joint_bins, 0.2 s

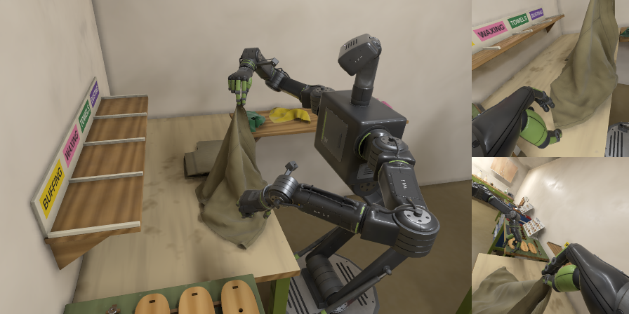R joints 79 74 -42 120 118 -58 -5, 391 -181 383, 20 44 -87, 51 72 48, 0, tips 15 39 126, 24 49 125, 7 51 127, -10 43 56, -22 42 51. L joints 89 69 -89 114 107 -51 5, 424 184 162, -21 -27 -94, -76 65 -2, 43, tips 15 -18 125, 24 -76 126, 6 -76 125, -10 -40 66, -22 -39 60. Torso joints 385. Base. Camera 659 944 844, -18 -83 -52, -98 21 1

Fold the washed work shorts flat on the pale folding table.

145 116 125 126 106 120 164 1 128 128 128 128 128 128 128 128 128 128 128 128 128 128 128 125 128 131 119 145 126 129 115 128 128 128 128 128 128 128 128 128 128 128 128 128 128 128 128 128 128 128
